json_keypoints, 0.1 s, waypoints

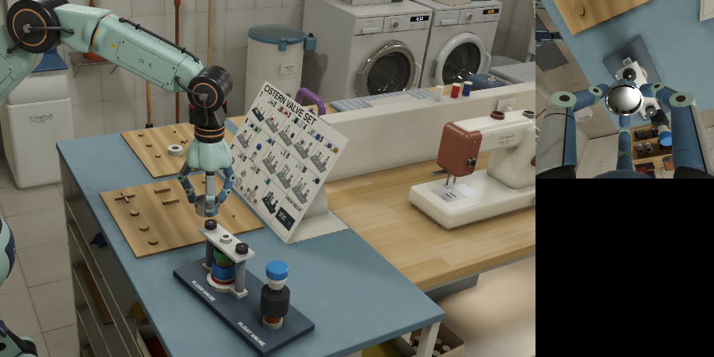R 478 -317 209, 0 0 -100, 72 -69 0, 49, tips 0 -34 146, 28 16 146, -27 15 146. Base. Camera 106 -1408 902, 37 80 -48, 92 -39 6
{"arm": {"points": [478.5, -317.1, 329.1, 453.6, -293.0, 209.2, 503.2, -340.3, 209.0], "thumb": [0.0, -33.7, 146.2], "index": [28.1, 15.8, 146.1], "middle": [-27.0, 15.1, 146.5]}, "base": [0.0, 0.0, 0.000]}

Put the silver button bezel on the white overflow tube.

{"arm": {"points": [479.1, -316.1, 329.6, 459.1, -297.6, 209.7, 498.3, -335.0, 209.6], "thumb": [0.0, -19.8, 142.2], "index": [13.5, 6.2, 140.9], "middle": [-12.0, 6.0, 140.2]}, "base": [1.3, -14.9, 0.001]}
